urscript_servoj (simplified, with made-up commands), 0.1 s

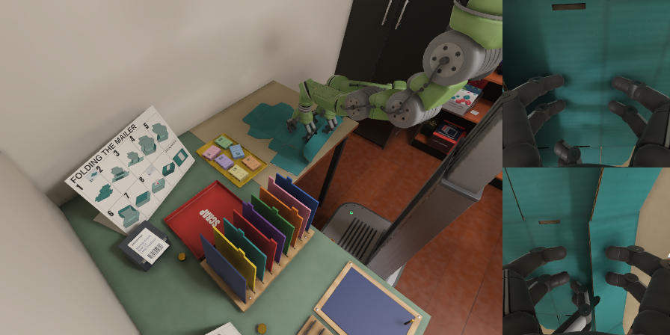R joints -20 -13 41 60 27 -96 -132, 458 -65 808, 13 1 -99, -99 -2 -13, 43, tips 18 -30 131, 18 29 127, -18 31 128, -18 -30 130. L joints -22 14 34 27 26 -89 -131, 517 17 790, 1 0 -100, 100 1 1, 58, tips 18 39 139, 18 -35 138, -18 -36 138, -18 38 139. Torso joints 815. Base. Camera 61 930 1680, 42 -50 -76, -76 -64 0
right: servoj([-0.3565, -0.2334, 0.7147, 1.0412, 0.4744, -1.6785, -2.2958])
right: rq_move(168)
right: set_thumb([0.018, -0.030, 0.131])
right: set_index([0.018, 0.029, 0.127])
right: set_middle([-0.018, 0.031, 0.128])
right: set_ring([-0.018, -0.030, 0.130])
left: servoj([-0.3892, 0.2441, 0.5895, 0.4763, 0.4552, -1.5516, -2.2830])
left: rq_move(138)
left: set_thumb([0.018, 0.039, 0.139])
left: set_index([0.018, -0.035, 0.138])
left: set_middle([-0.018, -0.036, 0.138])
left: set_ring([-0.018, 0.038, 0.139])
set_torso([0.815])
set_base([0.000, 0.000, 0.0000])

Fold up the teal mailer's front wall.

right: servoj([-0.3615, -0.2016, 0.6724, 1.0121, 0.4323, -1.6103, -2.3025])
right: rq_move(167)
right: set_index([0.018, 0.028, 0.135])
right: set_middle([-0.018, 0.025, 0.134])
right: set_ring([-0.018, -0.029, 0.130])
left: servoj([-0.3882, 0.2577, 0.5619, 0.4645, 0.4490, -1.5309, -2.2938])
left: rq_move(120)
left: set_thumb([0.018, 0.037, 0.139])
left: set_index([0.018, -0.045, 0.140])
left: set_middle([-0.018, -0.046, 0.140])
set_torso([0.813])
set_base([0.000, 0.000, 0.0001])
